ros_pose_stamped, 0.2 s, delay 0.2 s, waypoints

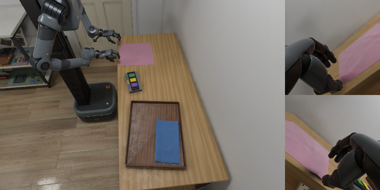R 320 -99 57, 58 0 -81, 81 7 58, 42, tips 17 18 124, 26 76 125, 6 76 124, -13 40 67. L 334 134 57, 58 0 -81, -81 8 -58, 42, tips 17 -18 123, 26 -76 125, 6 -76 125, -13 -41 66. Base. Camera 437 -1127 953, 6 58 -81, 99 -11 -1
right_pose: {position: {x: 0.3203, y: -0.0992, z: 0.0569}, orientation: {x: 0.647, y: 0.698, z: 0.208, w: 0.225}}
right_gripper: {position: 0.0417}
right_thumb: {thumb_x: 0.0168, thumb_y: 0.0175, thumb_z: 0.1236}
right_index: {index_x: 0.0261, index_y: 0.0756, index_z: 0.1247}
right_middle: {middle_x: 0.0056, middle_y: 0.0758, middle_z: 0.1244}
right_ring: {ring_x: -0.0131, ring_y: 0.0403, ring_z: 0.0666}
left_pose: {position: {x: 0.3339, y: 0.1340, z: 0.0570}, orientation: {x: -0.645, y: 0.700, z: -0.209, w: 0.224}}
left_gripper: {position: 0.0415}
left_thumb: {thumb_x: 0.0169, thumb_y: -0.0177, thumb_z: 0.1235}
left_index: {index_x: 0.0262, index_y: -0.0758, index_z: 0.1248}
left_middle: {middle_x: 0.0056, middle_y: -0.0758, middle_z: 0.1247}
left_ring: {ring_x: -0.0132, ring_y: -0.0407, ring_z: 0.0663}
base: {forward: 0.0000, left: 0.0000, turn_left: 0.000}

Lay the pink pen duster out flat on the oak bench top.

right_pose: {position: {x: 0.3172, y: -0.0990, z: 0.0751}, orientation: {x: 0.656, y: 0.707, z: 0.180, w: 0.194}}
right_gripper: {position: 0.0418}
right_thumb: {thumb_x: 0.0167, thumb_y: 0.0176, thumb_z: 0.1236}
right_index: {index_x: 0.0263, index_y: 0.0759, index_z: 0.1244}
right_middle: {middle_x: 0.0056, middle_y: 0.0757, middle_z: 0.1239}
right_ring: {ring_x: -0.0133, ring_y: 0.0403, ring_z: 0.0667}
left_pose: {position: {x: 0.3297, y: 0.1333, z: 0.0752}, orientation: {x: -0.653, y: 0.710, z: -0.180, w: 0.193}}
left_gripper: {position: 0.0409}
left_thumb: {thumb_x: 0.0167, thumb_y: -0.0178, thumb_z: 0.1235}
left_index: {index_x: 0.0257, index_y: -0.0758, index_z: 0.1250}
left_ring: {ring_x: -0.0135, ring_y: -0.0401, ring_z: 0.0659}
